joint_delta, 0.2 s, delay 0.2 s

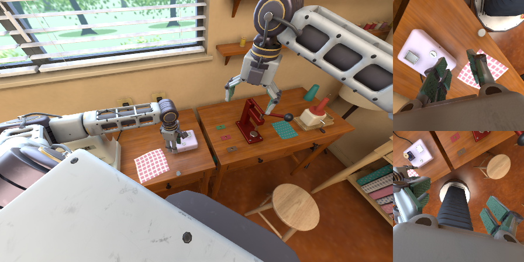R joints 91 11 -74 90 -89 106 -101, 502 79 454, 0 0 -100, 0 -100 0, 112. L joints 13 69 -35 119 62 -83 -35, 427 352 129, 0 0 -100, -96 -28 0, 46. Torso joints 462. Camera 94 40 764, 56 31 -76, 48 -88 0

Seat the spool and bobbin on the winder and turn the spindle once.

R500500500499500500500500 L474511460564458523414496
